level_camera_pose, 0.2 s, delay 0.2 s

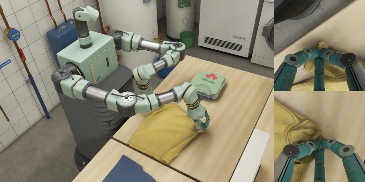R 233 1063 916, 34 94 -8, 53 -27 -80, 3, tips 0 -8 148, 8 5 148, -8 6 148. L -52 1083 1106, 0 100 0, 63 0 78, 3, tips 0 9 147, 7 -5 148, -9 -6 147. Base. Camera 1900, -6 65 75, 100 9 0
R558766479534594492553473420003t500500500i500500500m500500500 L487771527500600500563500578003t500500500i500500500m500500500 B500500500

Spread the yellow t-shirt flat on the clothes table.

R559766479535593492553473420004t500516491i481489488m518489488 L487771527500600500563500578000t500490495i486509491m512507492
